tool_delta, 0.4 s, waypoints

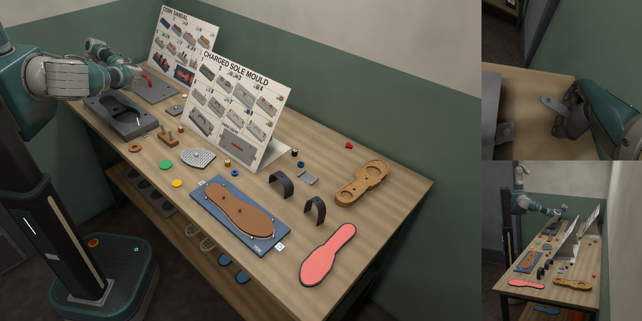R -723 774 1320, 1 100 0, -99 1 -16, 20, tips 17 22 106, 17 71 108, 6 43 74, -10 40 66, -22 39 59. Base. Camera 772, 0 68 74, 100 1 0

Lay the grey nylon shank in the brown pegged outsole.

R500500502500500500501i500500500m500500500r500500500l500500500 B500500500
